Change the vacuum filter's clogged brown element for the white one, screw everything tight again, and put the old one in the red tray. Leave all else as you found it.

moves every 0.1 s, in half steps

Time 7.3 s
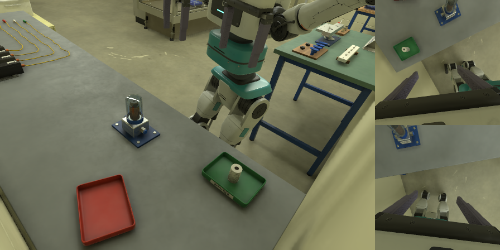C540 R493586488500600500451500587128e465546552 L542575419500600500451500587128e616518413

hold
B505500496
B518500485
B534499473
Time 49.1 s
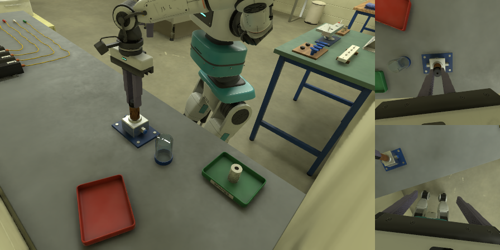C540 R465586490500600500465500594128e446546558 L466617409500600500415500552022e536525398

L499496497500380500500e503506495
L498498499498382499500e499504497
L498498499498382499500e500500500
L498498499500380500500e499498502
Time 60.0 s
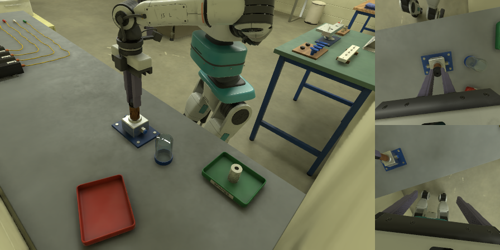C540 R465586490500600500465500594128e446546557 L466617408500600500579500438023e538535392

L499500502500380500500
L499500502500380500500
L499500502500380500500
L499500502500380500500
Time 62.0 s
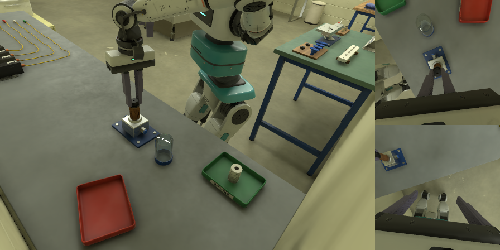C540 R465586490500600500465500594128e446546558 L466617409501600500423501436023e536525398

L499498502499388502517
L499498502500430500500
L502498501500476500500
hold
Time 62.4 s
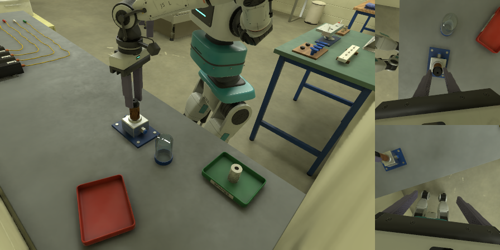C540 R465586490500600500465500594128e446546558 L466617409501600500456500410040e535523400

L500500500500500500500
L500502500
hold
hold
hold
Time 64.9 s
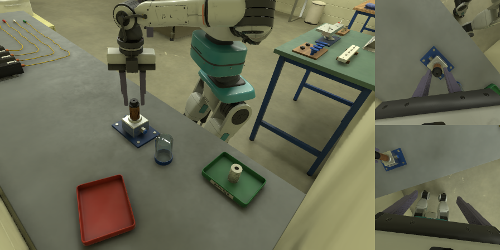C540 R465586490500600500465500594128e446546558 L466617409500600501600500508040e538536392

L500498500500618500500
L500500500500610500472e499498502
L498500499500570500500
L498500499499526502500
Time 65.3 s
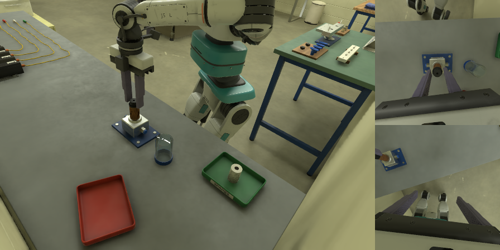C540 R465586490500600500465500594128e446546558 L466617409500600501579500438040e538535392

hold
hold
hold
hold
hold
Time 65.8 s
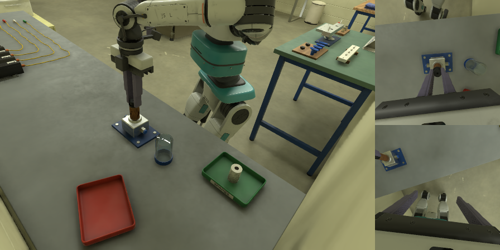C540 R465586490500600500465500594128e446546558 L466617409500600500577501436023e538535392

L501500498500450500500
L501500498500400500500
L501500498500382500500
L500500500500380500500
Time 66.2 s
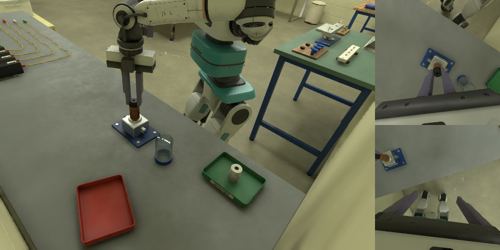C540 R465586490500600500465500594128e446546558 L466617408499600500600501502023e538533393

L500500500500380500500
L500500500500382500500
L500500500500382500500
L500500500500382500500
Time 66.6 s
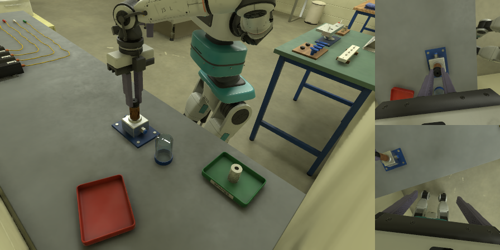C540 R465586490500600500465500594128e446546558 L466617409499600500561501579023e537528396

L500498500500380500500
L500498500500380500500e499490506
L500498500500382500500e500500500
L501498498500382500500e500500500
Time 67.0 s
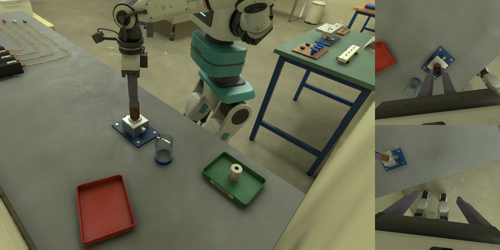C540 R465586490500600500465500594128e446546558 L466617409500600499476500597023e537526397

L500496500500380500500e501502498
L500496500500380500500
L500496500500382500500e500500500
L500498500500382500500
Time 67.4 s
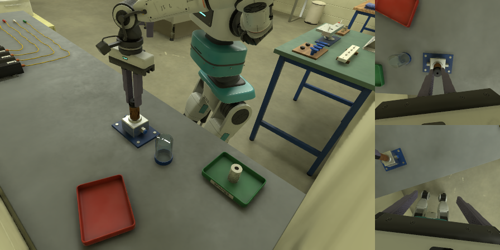C540 R465586490500600500465500594128e446546558 L466617409501600499409501542023e536526397

L500498500500380500500e501502498
L502498501500380500500e501502498
L500498500500382500500e503506495
L500498500500382500500
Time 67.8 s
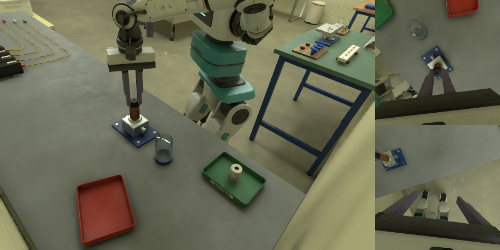C540 R465586490500600500465500594128e446546558 L466617409501600500411501455023e536526397

L501498498500380500500
L501498498500388500517
L500498500500430500500e500490509
hold
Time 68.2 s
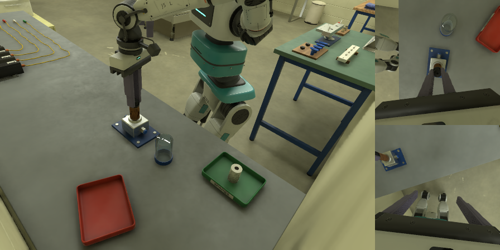C540 R465586490500600500465500594128e446546558 L466617409500600501456501410033e536523400

hold
L500498500498500499500
L500500500
hold
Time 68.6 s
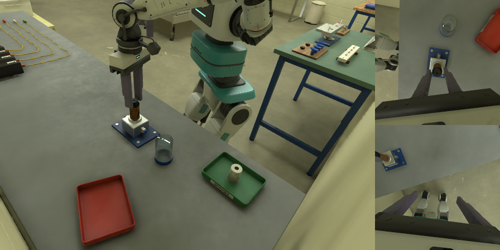C540 R465586490500600500465500594128e446546558 L466616408501600500456500410040e536523400

hold
hold
L502500501500548500500
L502500501500594500500
L500502500502610501500
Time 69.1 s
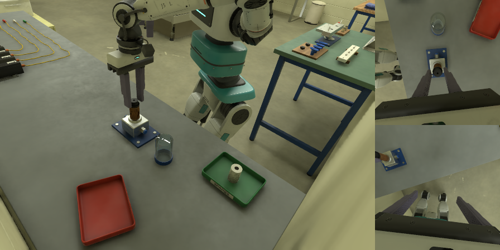C540 R465586490500600500465500594128e446546558 L466616409501600500428500430040e536525398

L500500500500612500500
L500500500500612500500
L500502500500610500500
L500502500500610500500
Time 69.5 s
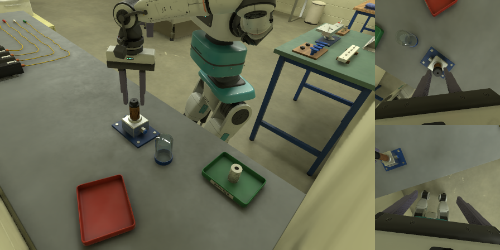C540 R465586490500600500465500594128e446546558 L466617409500600500400500507040e537529395

L499500502500612500500
L501500503500612500500
L500500500500612500500e501522489
L500500500498612499500
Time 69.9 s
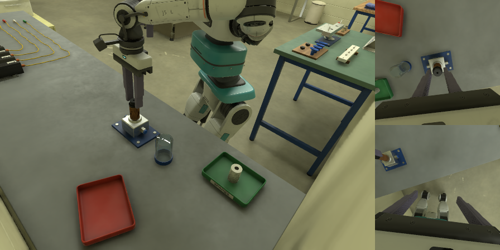C540 R465586490500600500465500594128e446546558 L466617409500600500439500579040e538533393

L498500499498612499500
L498500499500612500500
L499500497500612500500e499504497
L501500498500612500500
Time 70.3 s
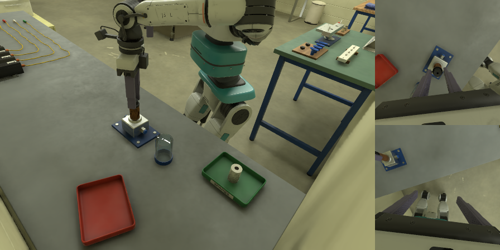C540 R465586490500600500465500594128e446546557 L466617408499600500519500598040e538535392

L502500501500610500500
L502500501500610500500e499496502
L500500500500612500500
L499500502500612500500
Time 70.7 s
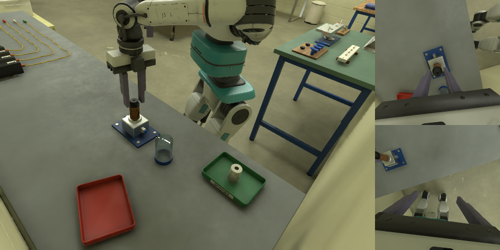C540 R465586490500600500465500594128e446546558 L466616408499600500586500551040e538535392

L500500500500612500500e499498502
L500498500500612500500
L500498500499604502472
L501502498500566500500
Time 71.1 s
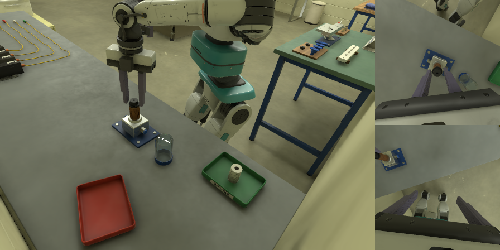C540 R465586490500600500465500594128e446546558 L466616408500600500596500472040e538536391

L498502499500524500500
L498500499
hold
hold
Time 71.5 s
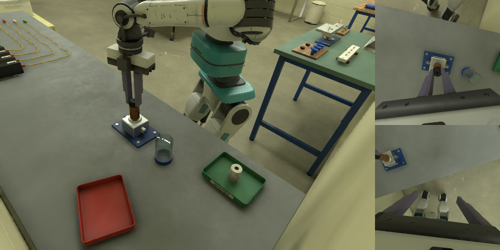C540 R465586490500600500465500594128e446546558 L466617408500600501592500461022e538537391

hold
hold
L502500501500452500500
L502498501500406500500
L503498502500390500500
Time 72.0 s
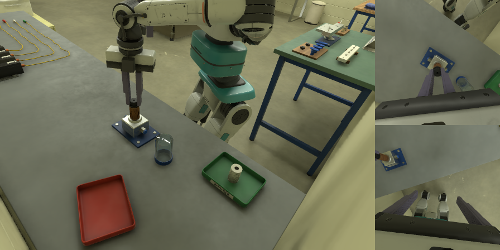C540 R465586490500600500465500594128e446546558 L466617408500600500600500495022e538535392

L503498502500388500500
L502498501500388500500
L502500501500388500500
L501498503500388500500
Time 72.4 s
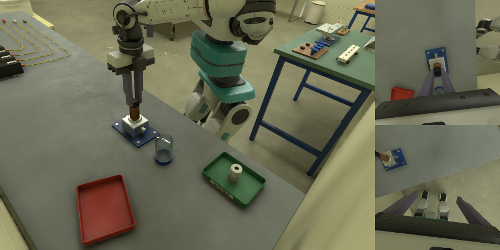C540 R465586490500600500465500594128e446546558 L466617408499600500562501578022e538531394

L499498502500388500500
L500498500500388500500
L500498500500388500500
L500498500500388500500e497488510
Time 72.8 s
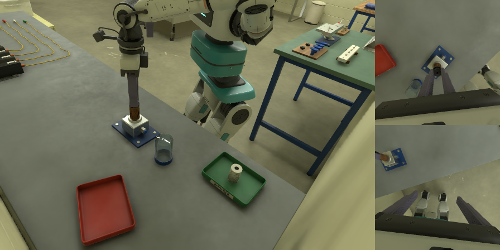C540 R465586490500600500465500594128e446546558 L466617409500600499493501600022e537526397

L498498499500388500500e499498502
L498498499500388500500
L498498499500388500500e499498502
L500498500500388500500e500500500
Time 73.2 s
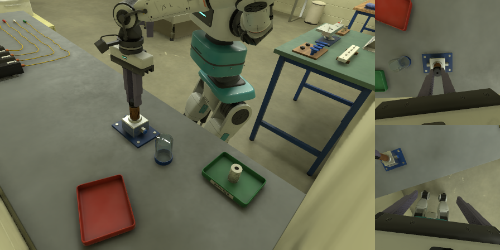C540 R465586490500600500465500594128e446546557 L466617409500600500415500552022e537526398

L501498498500388500500e502502497
L501498498500388500500e500498500
L501496498500388500500e501502498
L501496498500388500500
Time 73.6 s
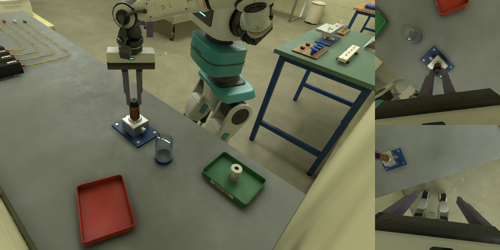C540 R465586490500600500465500594128e446546558 L466617409500600500404500471022e536526397

L502496497500388500500e503500499
L502496497500388500500
L501498498500396500500e499490506
L501500498498436499500
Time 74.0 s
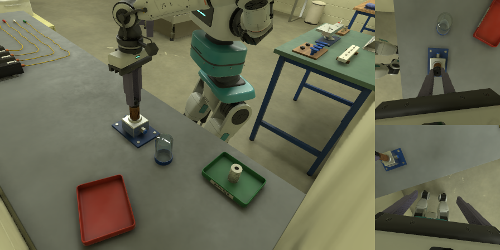C540 R465586490500600500465500594128e446546558 L466616409500600501452501412022e537524398

L503500499498478499500
L503500499500496500500
hold
L501498498
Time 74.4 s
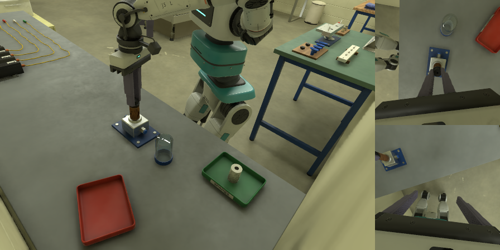C540 R465586490500600500465500594128e446546558 L466616409500600501456500410022e537524399

L501484498
L504470497498506499500
L524464493498522499500
L550470489500536500500
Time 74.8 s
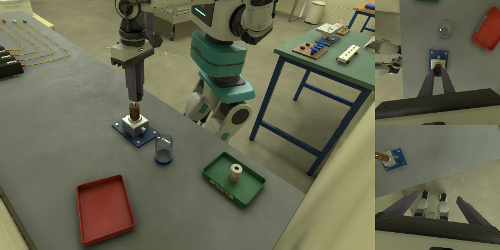C540 R465586490500600500465500594128e446546558 L469610408500600500447500415022e540522398

L572492481500538500500
L587518475501534498500
L592528475501532498500
L592530478501534498500
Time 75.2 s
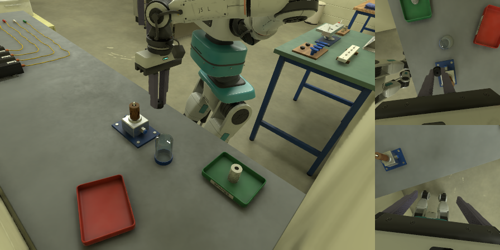C540 R465586490500600500465500594128e446546558 L488613403499600500426500432022e558528391

L590534479499534497500
L582540480499534497500e583578475
L563556482499536497500
L541572488499536497500
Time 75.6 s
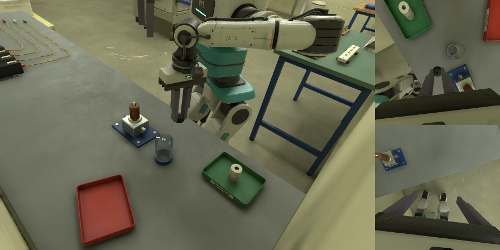C540 R465586490500600500465500594128e446546558 L504624399500600500411500454022e576544386

L524578495499536497500
L513580498498534499500
L507576499500530500500
L503568502500526500500
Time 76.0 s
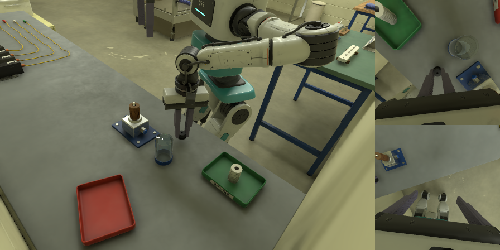C540 R465586490500600500465500594128e446546558 L506641399501600500403501478022e576549384

L500546500500516500500
L499524502499506502500
L499508502501502503500
hold
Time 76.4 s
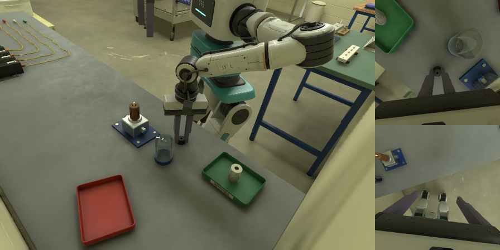C540 R465586490500600500465500594128e446546558 L506646399500600500401500483022e574549384

hold
hold
L500502500500500500523
hold
hold
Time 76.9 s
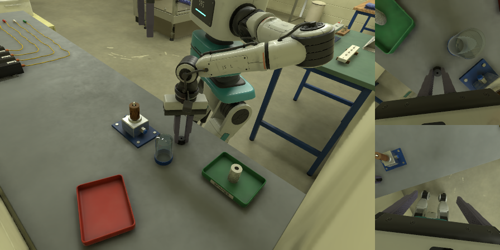C540 R465586490500600500465500594128e446546558 L506646399500600500401500483035e574549384

hold
hold
hold
R499504493499496502460 L500488500
R499510477498492508460e507482492 L500472500
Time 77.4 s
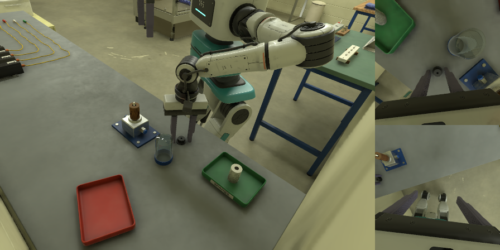C540 R465586490499600499464500593128e446546557 L506645399500600500401500483045e575549384

R500520450494482515460e514462483 L508450490
R500528422487472523500e519464467 L525430475
R501532411485468526500 L539434462500500500521
R504530415485470523460 L548458456e550646517
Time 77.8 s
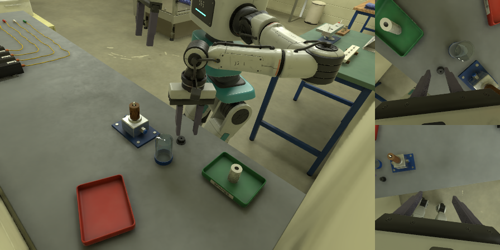C540 R465592475485599491447500585088e450540550 L511632394499600500401499483045e586566385

R503528421484472521478 L555478451
R500532418481470522500 L569482442e536576529
R502536407477466524500 L576476433e541542530
R503540396473462524500 L584476423e543514526
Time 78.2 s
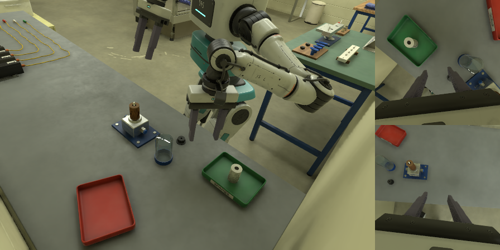C540 R466599457473593474429499571066e452544542 L524626382499600500401499483066e595586392

R503538392471462523500 L581476421e541496521
R504536390470462520500 L576474421e535480515
R506534391470462517500 L574470420e529472509
R508534399472464514500 L557486438
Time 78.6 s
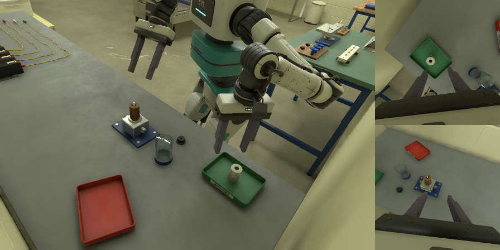C540 R467607433471580448412500548066e453552535 L541621365499600500401499483066e603584396

R509536406474470510500 L534510464e514494508
R503538421480480507500 L516518484
R497544436486488504500 L506510494
R491546447492494502500
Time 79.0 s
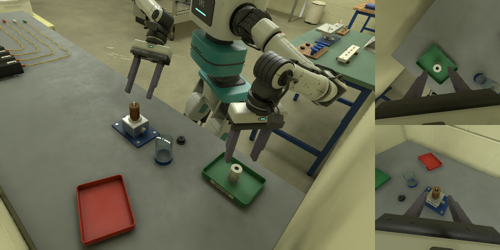C540 R467616415477571433405500533066e455561530 L546623360500600500401500483066e605583397

R488546452
R488542459
R491532467
R494518483
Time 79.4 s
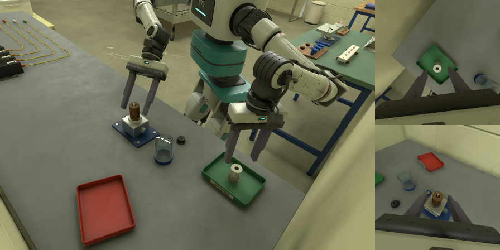C540 R465624407477569432405500532066e460567524 L546623360500600500401500483066e605583397

R497508494
hold
hold
L499512502
